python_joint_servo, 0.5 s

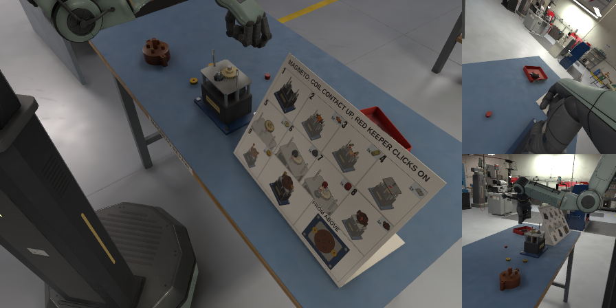R joints 42 13 92 -36 -94 69, 383 -432 180, -1 0 -100, -47 -88 1, 21, tips 22 29 129, 23 84 131, 8 53 89, -13 48 80. Torso joints 830. Base. Camera -461 -545 738, 63 12 -77, 17 -99 -2
arm.servo_j([0.737, 0.226, 1.609, -0.632, -1.641, 1.208])
arm.gripper.move(0.021)
arm.move_thumb(0.022, 0.029, 0.129)
arm.move_index(0.023, 0.084, 0.131)
arm.move_middle(0.008, 0.053, 0.089)
arm.move_ring(-0.013, 0.048, 0.080)
torso.move(0.830)
base.move(0.000, 0.000, 0.000)

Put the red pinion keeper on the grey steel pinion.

arm.servo_j([0.768, 0.315, 1.363, -0.527, -1.298, 0.979])
arm.move_thumb(0.022, 0.028, 0.128)
arm.move_ring(-0.013, 0.049, 0.080)
